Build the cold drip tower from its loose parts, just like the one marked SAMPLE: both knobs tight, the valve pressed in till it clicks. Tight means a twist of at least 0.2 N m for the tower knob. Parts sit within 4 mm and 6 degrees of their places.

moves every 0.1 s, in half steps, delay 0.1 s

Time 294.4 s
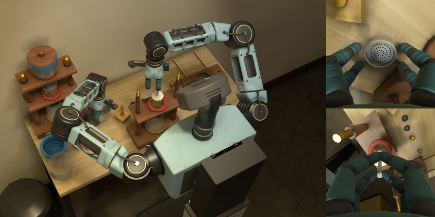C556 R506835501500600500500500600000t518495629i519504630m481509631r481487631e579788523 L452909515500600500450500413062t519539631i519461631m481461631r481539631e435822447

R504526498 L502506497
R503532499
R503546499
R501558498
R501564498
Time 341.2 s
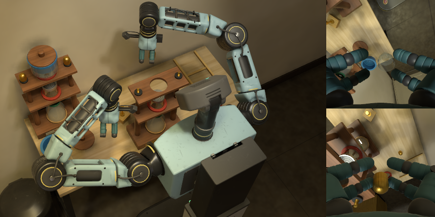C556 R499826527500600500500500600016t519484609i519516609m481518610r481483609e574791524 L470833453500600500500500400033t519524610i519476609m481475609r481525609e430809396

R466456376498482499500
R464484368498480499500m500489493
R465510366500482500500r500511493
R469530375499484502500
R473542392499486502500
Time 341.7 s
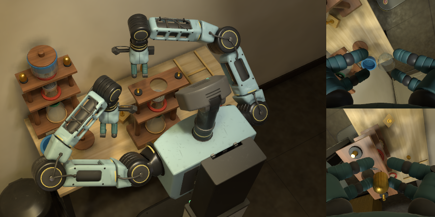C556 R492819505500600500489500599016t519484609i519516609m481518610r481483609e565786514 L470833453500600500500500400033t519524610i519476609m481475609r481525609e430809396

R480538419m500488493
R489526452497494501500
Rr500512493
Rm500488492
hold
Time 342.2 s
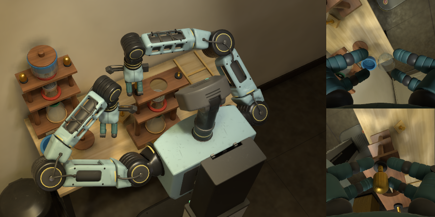C556 R488826490500600500483500599016t519484609i519516609m481517610r481483609e560787511 L470833453500600500500500400033t519524610i519476609m481475609r481525609e430809396

Rm500487492
hold
R503502499r500513493e500496496
R503506499503500499500
R503510499r500513492
R504514498m500487491
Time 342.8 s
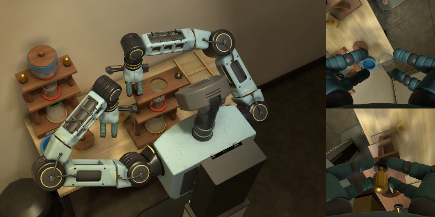C556 R488826490500600500483500599016t519484609i519516609m481517610r481483610e560787511 L470834453500600500500500400033t519524610i519476609m481475609r481525609e430809396

R503518499m500486491r500514491
R503520499
R503518499
R503516499
R503512499r500514490
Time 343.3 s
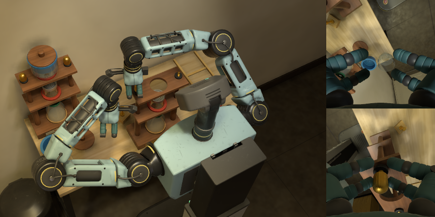C556 R488830490500600500483500598016t519484609i519516609m481517609r481483610e560787511 L470833453500600500500500400033t519524610i519476609m481475609r481525609e430809396

hold
Rm500485490r500515490
hold
Rr500515490
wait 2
Rt500490502i500510502m500495494r500505494
Rt500488503i500512504m500498497r500502497
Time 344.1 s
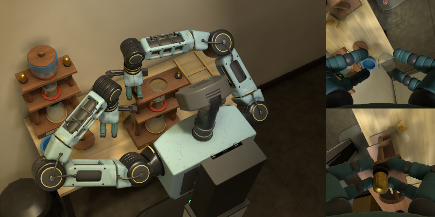C556 R488831490500600501483500599016t519484609i519516609m481517610r481483610e560788512 L470833453500600500500500400033t519524610i519476609m481475609r481525609e430809396

Rm500499498r500500498
Rm500501500r500499500
Rm500502501r500498501
Ri500501500m500504501r500496501
Rm500505502r500495502
Rm500506503r500494503
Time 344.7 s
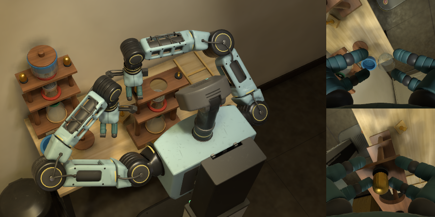C556 R488831490500600501483500599040t519472612i519528612m481520609r481480609e560788512 L470833453500600500500500400033t519524610i519476609m481475609r481525609e430809396

Rm500506503r500494503
hold
hold
hold
Rm500501500
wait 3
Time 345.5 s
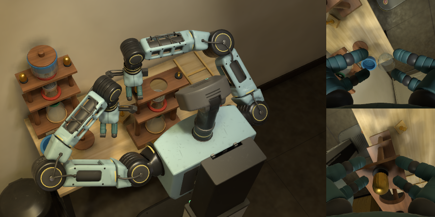C556 R488831490500600500483500599040t519472612i519528612m481528612r481472612e560788512 L470833453500600500500500400033t519524610i519476609m481475609r481525609e430809396

R504486500
R504460500
R512434512500490500500
R525414533500474500500
R545412561500452500500e532486512
R564422588500436500500
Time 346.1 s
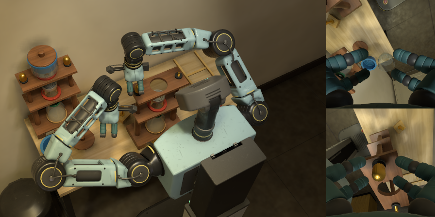C556 R489823491500600500478500598040t519472612i519528612m481528612r481472612e561786511 L470834453500600500500500400033t519524610i519476609m481475609r481525609e430809396

R576442607500422500500
R583464616500414500500e571504549
R583486620501406498500e580502542
R586502622501400498500e583506539
R586518622501398498500e585512538
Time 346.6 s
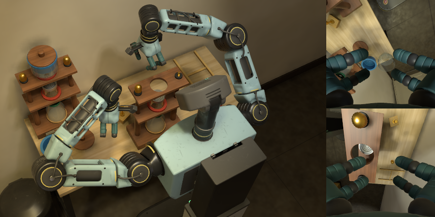C556 R502813511499600500434500575040t519472612i519528612m481528612r481472612e573786519 L470833453500600500500500400033t519524610i519476609m481475609r481525609e430809396

R586534622501398498500e583526544
R583558616501402498500e578542548
R575582606501408498500e575556551
R565604591501416498500e570566548
R554622573501426498500e561570542
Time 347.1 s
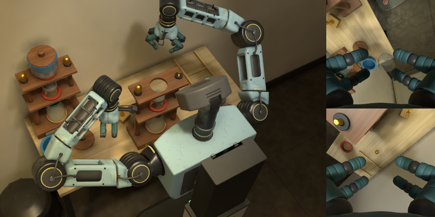C556 R517820534499600500402499518040t519472612i519528612m481528612r481472612e589791528 L470833453500600500500500400033t519524610i519476609m481475609r481525609e430809396

R543634557500436500500e555570537
R535642543500444500500
R528646535500450500500
R524648530500452500500
R522650529502454501500
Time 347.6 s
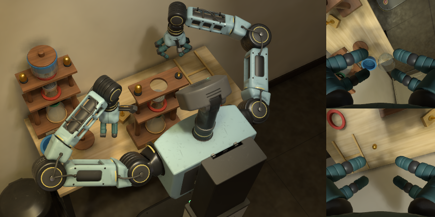C556 R525846546500600499403500474040t519472612i519528612m481528612r481472612e600805535 L470833453500600500500500400033t519524610i519476609m481475609r481525609e430809396

R523650527502454501500
R523650527502456501500
R523650525500456500500
R522650526500456500500
R522650526502456501500e506558506
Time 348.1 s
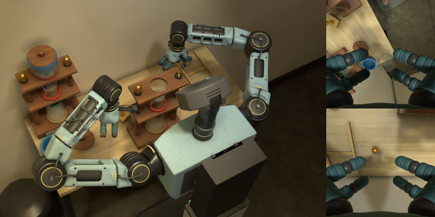C556 R529875552500600499416500446040t519472612i519528612m481528612r481472612e605819538 L470833453500600500500500400033t519524610i519476609m481475609r481525609e430809396

R522642526502458501500e500552504
R519626523502462501500
R516594516502472501500
R510556511
hold
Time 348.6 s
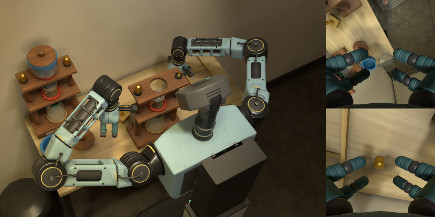C556 R533902557500600499434499425040t519472612i519528612m481528612r481472612e605829539 L470833453500600500500500400033t519524610i519476609m481475609r481525609e430809396

R502508501
hold
hold
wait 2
R500520500t500502498i500498498m500498498r500502498
R498544499t500504499i500494498m500494498r500506498
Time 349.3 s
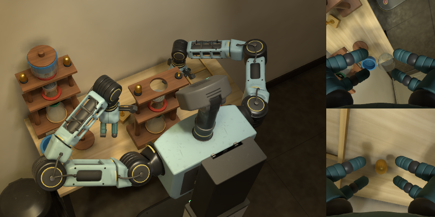C556 R533905558500600500436500423040t519472612i519528612m481528612r481472612e605831539 L470833453500600500500500400033t519524610i519476609m481475609r481525609e430809396

R498562499t500501498i500498498m500498498r500501498
R500566500t500504498i500494497m500494497r500506497
R501548498t500499500i500501500m500501500r500499500
Ri500502500m500502500r500498500
hold
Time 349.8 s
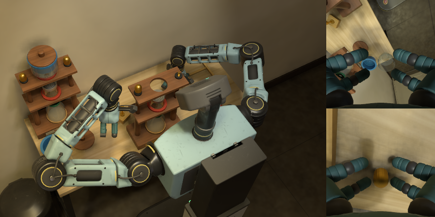C556 R533915558500600499436500423031t519476610i519523609m481523609r481477610e603835539 L470833453500600500500500400033t519524610i519476609m481475609r481525609e430809396

hold
R501502498
hold
R501500498t500504498i500495499m500495499r500505499
Rt500502499i500497499m500497499r500503499
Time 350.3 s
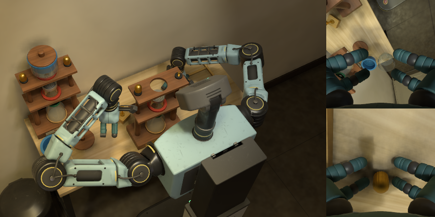C556 R533917558500600500436500423036t519474611i519526610m481526610r481474610e603836539 L470833453500600500500500400033t519524610i519476609m481475609r481525609e430809396

Rt500506497i500490495m500490495r500510495
Rt500505500i500495500m500495500r500506500
Rt500505500i500496500m500496500
Rt500504501i500498502m500502501r500498501
Rt500504497i500494496m500493495r500507495
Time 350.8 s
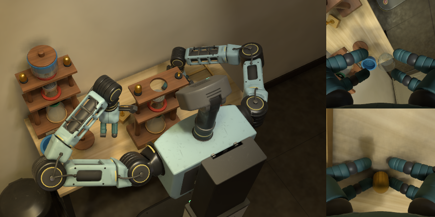C556 R533917558500600500436500423022t519480609i519518608m481519608r481481609e603836539 L470833453500600500500500400033t519524610i519476609m481475609r481525609e430809396

Rt500508494i500487491m500485490r500515490
Rt500508493i500486489m500483488r500517488
Rt500504497i500493495m500487491r500514491
Rt500496503i500509507m500498501r500501501
Ri500511509m500498502r500502502
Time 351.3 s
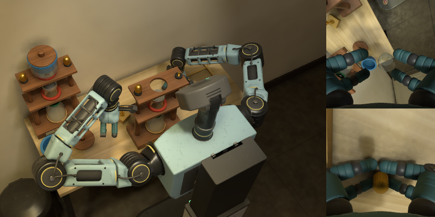C556 R533917558500600500436500423000t519489606i519505600m481518608r481483608e603836539 L470833453500600500500500400033t519524610i519476609m481475609r481525609e430809396

hold
hold
R503498499m500496500r500504499
R503478499m500495499
R501450498r500505498e506472501
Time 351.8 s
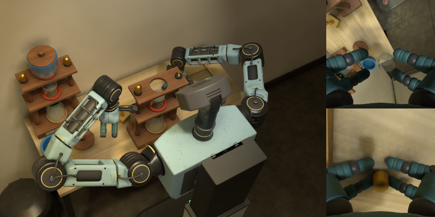C556 R533916558500600500436500423015t519484609i519516609m481519610r481481611e603836539 L470833453500600500500500400033t519524610i519476609m481475609r481525609e430809396

R501412498
R500382496500496500500m500494497r500506497
R501364491500482500500r500507496
R501356487500466500500m500493496
R500352484500454500500e510444494
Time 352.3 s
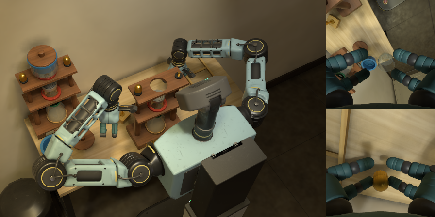C556 R533900557500600500438500422016t519484609i519516609m481518611r481482611e606829539 L470833453500600500500500400033t519524610i519476609m481475609r481525609e430810396

R499352481500448500500m500493495r500508495
R500352479500446500500
R501352478500446500500m500492494
R501350478498446499500
R501350478499446497500r500509494e487446490
